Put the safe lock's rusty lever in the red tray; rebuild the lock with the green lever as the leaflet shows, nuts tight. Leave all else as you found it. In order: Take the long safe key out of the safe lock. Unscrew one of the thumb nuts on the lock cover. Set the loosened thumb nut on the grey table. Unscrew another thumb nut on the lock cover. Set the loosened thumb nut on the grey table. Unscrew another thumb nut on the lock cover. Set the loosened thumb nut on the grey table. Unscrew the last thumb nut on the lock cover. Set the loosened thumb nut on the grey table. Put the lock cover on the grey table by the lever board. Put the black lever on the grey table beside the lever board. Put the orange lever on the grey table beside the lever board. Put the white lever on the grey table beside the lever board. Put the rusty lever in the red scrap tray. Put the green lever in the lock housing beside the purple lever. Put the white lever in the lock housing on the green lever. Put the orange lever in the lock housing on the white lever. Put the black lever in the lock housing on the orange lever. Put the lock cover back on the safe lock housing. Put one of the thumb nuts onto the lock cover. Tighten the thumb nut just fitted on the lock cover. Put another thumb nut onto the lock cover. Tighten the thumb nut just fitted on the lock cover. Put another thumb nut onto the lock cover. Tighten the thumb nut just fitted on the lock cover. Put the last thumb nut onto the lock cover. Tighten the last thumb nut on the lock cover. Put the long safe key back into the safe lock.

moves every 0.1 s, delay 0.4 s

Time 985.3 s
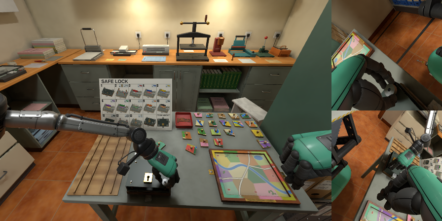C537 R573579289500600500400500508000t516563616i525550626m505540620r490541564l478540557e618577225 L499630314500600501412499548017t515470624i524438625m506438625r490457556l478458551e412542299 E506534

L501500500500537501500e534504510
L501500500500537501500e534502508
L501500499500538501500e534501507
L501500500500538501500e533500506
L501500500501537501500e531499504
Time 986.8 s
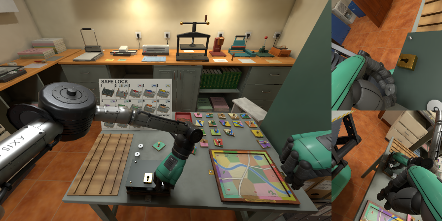C537 R573579289500600500400500508000t516563616i525550626m505540620r490541564l478540557e618577225 L500629313501600500575499566017t515470624i525437626m506438625r490457556l478458551e451543307 E506534

Lt500502500i500498500m500497500
Lt500506500i500494500m500494500r500501502l500501501
L500500500i499494500m500493500r500503503l500501504
Lr500502506l501502506
Lr500501504l500500504
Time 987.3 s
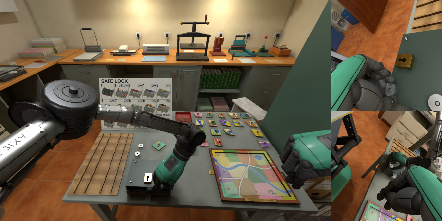C537 R573579289500600500400500508000t516563616i525550626m505540620r490541564l478540557e618577225 L499629313500600500577500563022t515472625i525434626m506435626r490457556l478458551e451543307 E506534

Lr500500503l500500503
Lr500500502l500500502
Lr500500502
Lr500500502l501500501
Lr500500502l501500501
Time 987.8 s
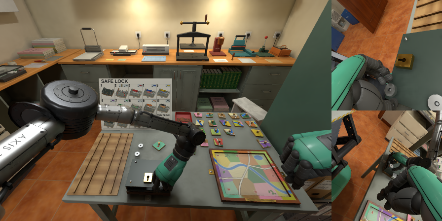C537 R573579289500600500400500508000t516563616i525550626m505540620r490541564l478540557e618577225 L499629313500600500577500563034t515477625i524429626m506428626r490460563l478460557e451543307 E506534

Lr500500502
Ll500501501
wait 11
L500500500500492500500
L500500500500483500500
L499500500500469500500e485505500
L499500500500458499500e477505500
L500500500500453499500e470505499
